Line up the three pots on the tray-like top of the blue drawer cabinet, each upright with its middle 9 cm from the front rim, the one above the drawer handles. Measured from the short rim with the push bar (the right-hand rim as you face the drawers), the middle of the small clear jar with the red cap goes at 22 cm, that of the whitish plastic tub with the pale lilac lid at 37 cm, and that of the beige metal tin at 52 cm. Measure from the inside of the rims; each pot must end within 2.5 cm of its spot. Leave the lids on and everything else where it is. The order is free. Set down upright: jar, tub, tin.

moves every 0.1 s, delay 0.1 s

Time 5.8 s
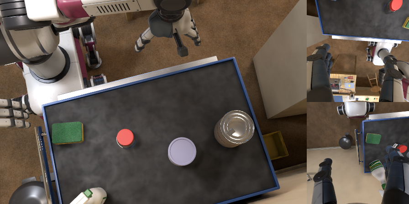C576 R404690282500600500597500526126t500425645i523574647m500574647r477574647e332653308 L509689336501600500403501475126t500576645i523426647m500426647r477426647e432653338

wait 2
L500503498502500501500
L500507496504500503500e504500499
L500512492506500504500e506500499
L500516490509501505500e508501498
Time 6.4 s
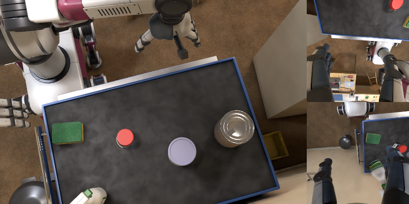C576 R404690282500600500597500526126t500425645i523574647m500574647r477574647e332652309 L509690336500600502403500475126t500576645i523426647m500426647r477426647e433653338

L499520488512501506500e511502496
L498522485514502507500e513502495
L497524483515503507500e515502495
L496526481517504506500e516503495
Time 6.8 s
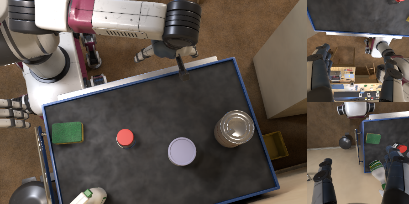C576 R404690282500600500597500526126t500425645i523574647m500574647r477574647e332653308 L509699330490598520403495476126t500576645i523426647m500426647r477426647e437654336

L495527478518505505500e517504494
L494527475518506503500e517504494
L493525474517508501500e517504495
L491524473515509498500e518505495
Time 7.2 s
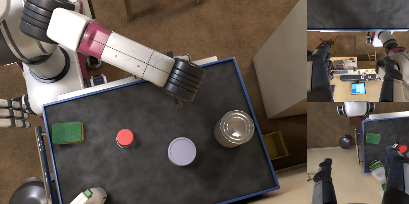C576 R404690282500600500597500526126t500425645i523574647m500574647r477574647e332652309 L507710322486588545402494481126t500576645i523426647m500426647r477426647e445656334

L490523470513510496500e518506496
L489521467510511495500e519505497
L488519467505510494500e521504500
L486518469499507494500e524502504
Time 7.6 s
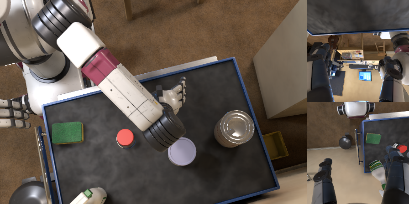C576 R404691282500600500597500526126t500425645i523574647m500574647r477574647e332653308 L503719309498577563400501495126t500576645i523426647m500426647r477426647e452658331

L485518469494504494500e527502507
L484516468489501495500e530500512
L482512470485497496500e532501516
L480505473482494498500e532500520
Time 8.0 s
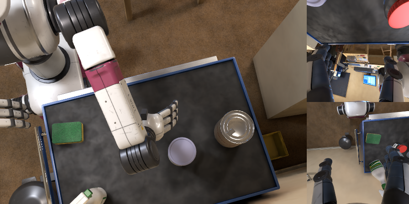C576 R404691282500600500597500526126t500425645i523574647m500574647r477574647e332652308 L497727296510581558401510502126t500576645i523426647m500426647r477426647e463659334

L479501475481492500500e531501521
L480495477481491501500e529502521
L482492481482491502500e526503519
L484489483484492503500e522503517
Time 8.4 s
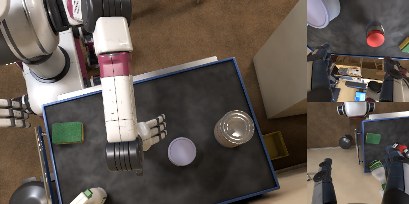C576 R404690282500600500597500526126t500425645i523574647m500574647r477574647e332653308 L488727284507593537401512489126t500576645i523426647m500426647r477426647e475660342

L486488487487493504500e518503514
L489490491490494503500e514503511
L493493494493496502500
L497496496
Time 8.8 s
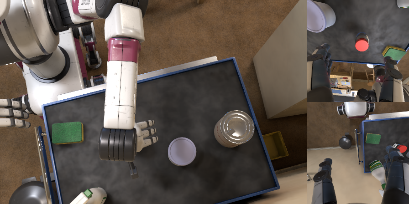C576 R404690282500600500597500526126t500425645i523574647m500574647r477574647e332653308 L482723278501598518403505477126t500576645i523426647m500426647r477426647e483661348

hold
hold
hold
L499505502499500500500t500493500i500507500m500507500r500507500e508503505
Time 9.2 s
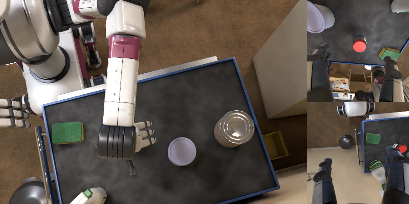C576 R404690282500600500597500526126t500425645i523574647m500574647r477574647e332653308 L482722277500599515403503475126t500576645i523426647m500426647r477426647e483661348

L498511504497500500500t500488500i500512500m500512500r500512500
L498518506495499500500t500488500i500512500m500512500r500512500e519508513
L497522507494499500500t500490500i500511500m500511500r500511500e525512515
L497525507493500500500t500493500i500504500m500504500r500504500e527515516
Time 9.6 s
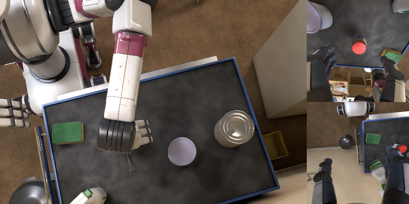C576 R404690282500600500597500526126t500425645i523574647m500574647r477574647e332652308 L481727279500599511403503475109t500565645i523438647m500438647r477438647e488663352

L497526507493500500500t500494500i500504500m500504500r500504500e524515514
L497526506494500500500t500502500i500501500m500501500r500501500e522516510
L498526503496500500500t500495501i500506500m500506500r500506500e519518505
L499526502t500499499i500502500m500502500r500502500e517519499
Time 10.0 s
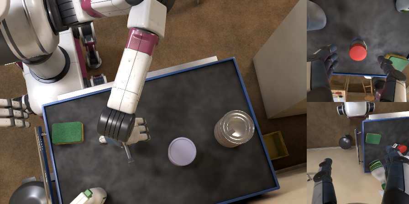C576 R404690282500600500597500526126t500425645i523574647m500574647r477574647e332652309 L479738281500600502403501475101t500560646i523442647m500442647r477442647e498669357

L500527500t500496500e516520496
L501523499t500487500i500506500m500506500r500506500e515519495
L502520500t500499500i500501500m500501500r500501500e513519495
L501515501t500493500i500504500m500504500r500504500e510515497
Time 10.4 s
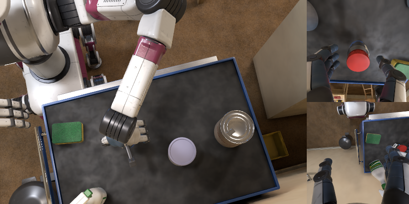C576 R404690282500600500597500526126t500425645i523574647m500574647r477574647e332653308 L480748282500600501403500474089t500554646i523447647m500447647r477447647e505677356

L500511501t500505499i500496500m500496500r500496500
L500505500i500497500m500497500r500497500e504505500
hold
L500500500
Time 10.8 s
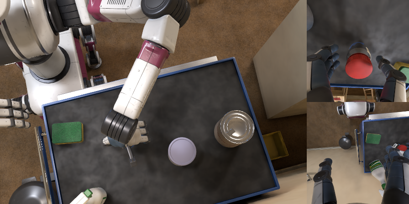C576 R404690282500600500597500526126t500425645i523574647m500574647r477574647e332652309 L480752282500600501403500475093t500556645i523445647m500445647r477445647e508682355

hold
hold
Lt500493500i500504500m500504500r500504500
hold
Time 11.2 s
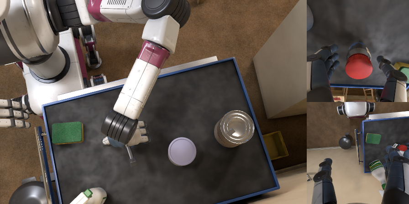C576 R404690282500600500597500526126t500425645i523574647m500574647r477574647e332652308 L480752282500600501403500475095t500557645i523445647m500445647r477445647e508682355

hold
Lt500498500i500504500m500504500r500504500
Li500504500m500504500r500504500
Lt500504500i500504500m500504500r500504500
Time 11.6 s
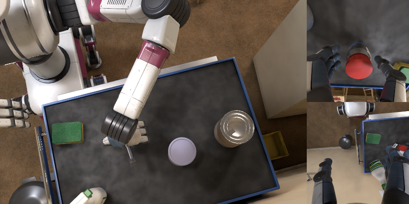C576 R404690282500600500597500526126t500425645i523574647m500574647r477574647e332652309 L480752282500600501403500475084t500551645i523449647m500449647r477449647e508682355

Li500504500m500504500r500504500
Li500504500m500504500r500504500
Li500504500m500504500r500504500
Li500505500m500505500r500505500
Lm500505500r500505500
Li500505500m500505500r500505500
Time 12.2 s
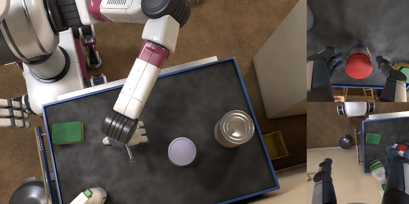C576 R404690282500600500597500526126t500425645i523574647m500574647r477574647e332652309 L480752282500600501403500475082t500555645i523456647m500456647r477456647e508682355

Li500505500m500505500r500505500
Li500505500m500505500r500505500
Li500505500m500505500r500505500
Li500505500m500505500r500505500
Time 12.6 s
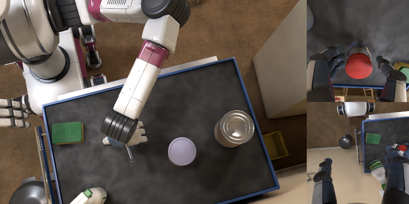C576 R404690282500600500597500526126t500425645i523574647m500574647r477574647e332652309 L480752282500600501403500475077t500555645i523460647m500460647r477460647e508682355

Li500505500m500505500r500505500
Li500505500m500505500r500505500
Li500505500m500505500r500505500
Li500505500m500506500r500505500
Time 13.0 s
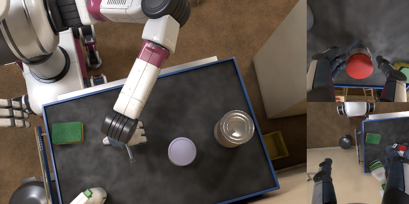C576 R404690282500600500597500526126t500425645i523574647m500574647r477574647e332652309 L480752282500600501403500475071t500555645i523466647m500466647r477467647e508682355

Li500506500m500506500r500506500
Li500506500m500506500r500506500
Li500506500m500506500r500506500
Li500506500m500506500r500506500
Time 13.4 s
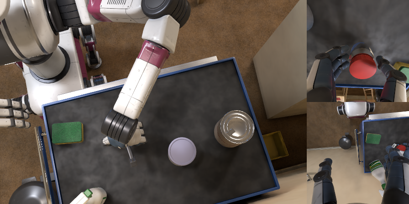C576 R404690282500600500597500526126t500425645i523574647m500574647r477574647e332652309 L480752282500600501403500475066t500555645i523471647m500472647r477472647e508682355

Li500506500m500506500r500506500
Li500506500m500506500r500506500
Li500506500m500506500r500506500
Li500506500m500503500r500506500
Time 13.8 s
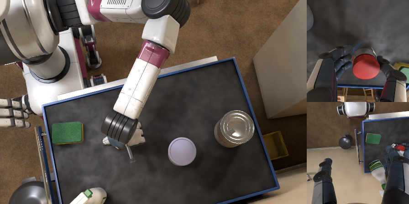C576 R404690282500600500597500526126t500425645i523574647m500574647r477574647e332652309 L480752282500600501403500475059t500555645i523478647m500478647r477479647e508682355

Li500506500m500501499r500506500
Li500506500r500506500
Li500506500r500506500
Li500506500r500506500
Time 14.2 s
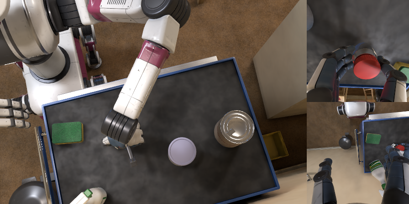C576 R404690282500600500597500526126t500425645i523574647m500574647r477574647e332652309 L480752282500600501403500475058t500555645i523486647m500480647r477486647e508682355

Li500506500r500506500
Li500506499r500501499
Lt500492500i500502499m500501500r500503499
Lt500486500i500503498m500504499r500505498
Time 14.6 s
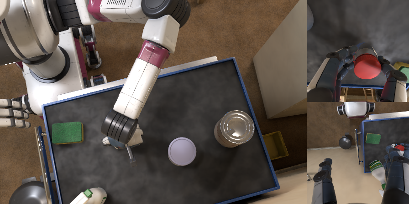C576 R404690282500600500597500526126t500425645i523574647m500574647r477574647e332652309 L480752282500600501403500475059t500556645i523491647m500480647r477490648e508682355

Lt500481499i500505497m500506498r500508497
Lt500481500i500507497m500507498r500509496
Li500508497r500510496
L500496500m500508498e501502500
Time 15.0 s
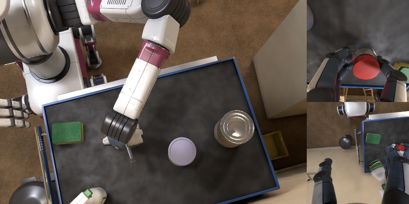C576 R404690282500600500597500526126t500425645i523574647m500574647r477574647e332652309 L480752282500600501403500475055t500552644i523490647m500480647r477489648e508682355

L500492500e502503501
L499487501500500499500e504504502
L498483503e505505503
L496485509e507508506
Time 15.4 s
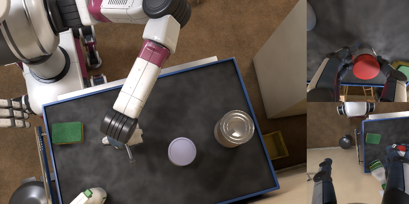C576 R404690282500600500597500526126t500425645i523574647m500574647r477574647e332652309 L480749282501600501403501475055t500552645i523491647m500480647r477489647e509683355

L495493514500500500500e510512508
L494497517e511514511
L493498521e511513511
L493500522e511515510
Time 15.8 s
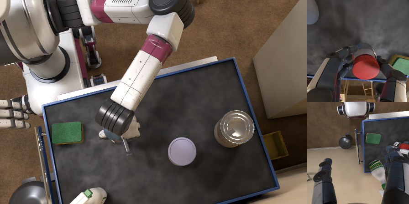C576 R404691282500600500597500526126t500425645i523574647m500574647r477574647e332653308 L478745286501600500403501474054t500552645i523491647m500481647r477489647e512687359

L494500520
L494502521
L494500518
L494502518e506510509
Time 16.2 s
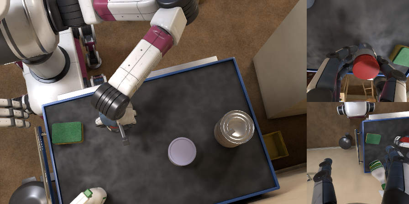C576 R404691282500600500597500526126t500425645i523574647m500574647r477574647e332652309 L475745296501600500403501475054t500552645i523491647m500481647r477489647e516691364

L495505516e508515505
L498510509
L499511504
L499510503
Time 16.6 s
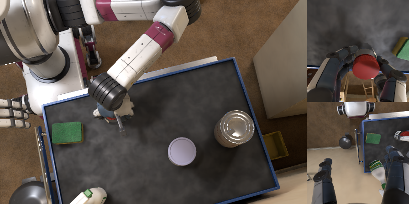C576 R404690282500600500597500526126t500425645i523574647m500574647r477574647e332652309 L473747302501600500403501475054t500552645i523491647m500481647r477489647e519696367

L500507500
hold
L500501500
hold
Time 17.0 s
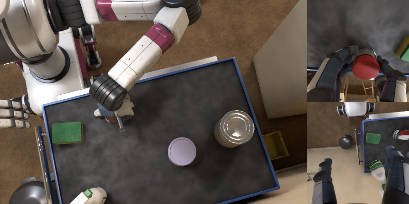C576 R404691282500600500597500526126t500425645i523574647m500574647r477574647e332652309 L473750302501600501403501475054t500552645i523491647m500481647r477489647e519697367

L500500500
hold
L500500500
L499502500
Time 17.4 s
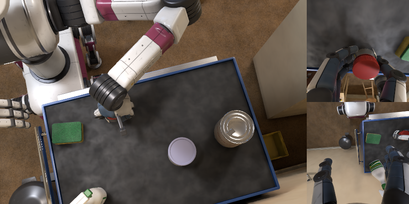C576 R404691282500600500597500526126t500425645i523574647m500574647r477574647e332652309 L473750303501600500403501475054t500552645i523491647m500481647r477489647e519697367

L499503500
L499503501
L499503501
hold
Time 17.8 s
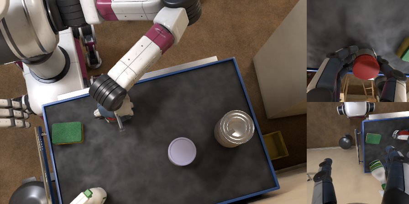C576 R404690282500600500597500526126t500425645i523574647m500574647r477574647e332652309 L472751303501600500403501475054t500552645i523491647m500481647r477489647e519697367

L500502500
L500503500
L500500500
hold
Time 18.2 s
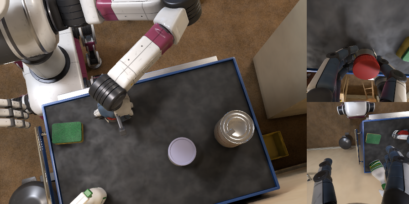C576 R404690282500600500597500526126t500425645i523574647m500574647r477574647e332652309 L472752303501600500403501475054t500552645i523492647m500481647r477489647e519697367

hold
hold
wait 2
Lt500486500i500505498
Lt500494500i500502499m500503499r500504498
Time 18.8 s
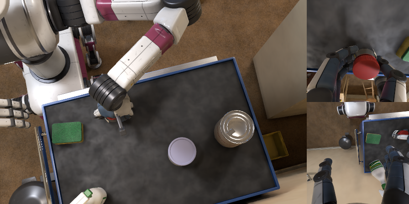C576 R404690282500600500597500526126t500425645i523574647m500574647r477574647e332652309 L472752303501600500403501475055t500553644i523491647m500480647r477488647e519697367

Lt500501500i500499500m500499500r500499500
Lt500502500i500498500m500498500r500498500
Lt500503500i500497500m500497500r500497500
Lt500504500i500496500m500496500r500496500
Lt500509500i500490499m500485500r500490499
Lt500514500i500475500m500474500r500474499
Lt500519500i500464501m500469500r500463500
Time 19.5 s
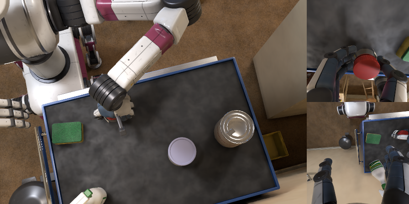C576 R404690282500600500597500526126t500425645i523574647m500574647r477574647e332652309 L472752303501600500403501475065t500557645i523487647m500475647r477484647e519697367

Lt500516500i500454500m500467499r500464501
Lt500508500i500461500m500470499r500461499
Lt500503500i500475499
Lt500501500m500490500
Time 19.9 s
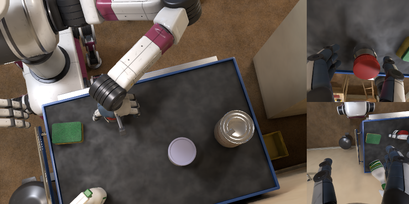C576 R404690282500600500597500526126t500425645i523574647m500574647r477574647e332652309 L472752303501600500403501475121t500575645i523442648m500437647r477443649e519697367

Lt500501500i500492499m500496500r500493499
Lm500499500
Li500496499r500499500
hold
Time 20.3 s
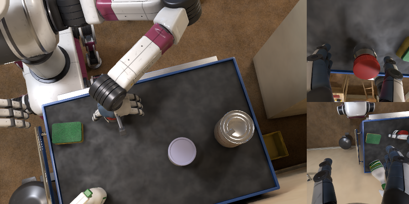C576 R404690282500600500597500526126t500425645i523574647m500574647r477574647e332652309 L472752303501600500403501475126t500576645i523428647m500426647r477426647e519697367

hold
L500492500
L500483500
L500473500
L501467500t500499500
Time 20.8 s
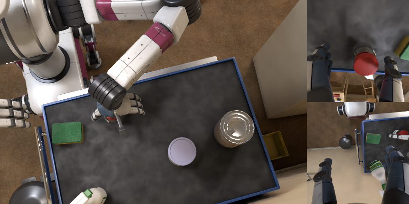C576 R404690282500600500597500526126t500425645i523574647m500574647r477574647e332652309 L472749303501600500403501475126t500576645i523426646m500426647r477426647e519696367

L503465499
L505466498
L511473495497500499500
L518482491494500498500e502503505
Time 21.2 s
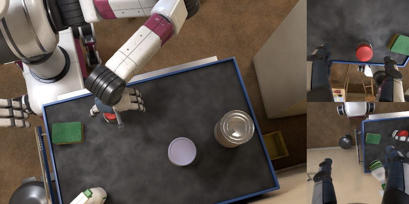C576 R404690282500600500597500526126t500425645i523574647m500574647r477574647e332652309 L473736303501600500403501475126t500575645i523426646m500426647r477426647e517691368

L526491487492500498500
L531497484491500498500
L533499483490500497500
L533498483490500497500e508518506
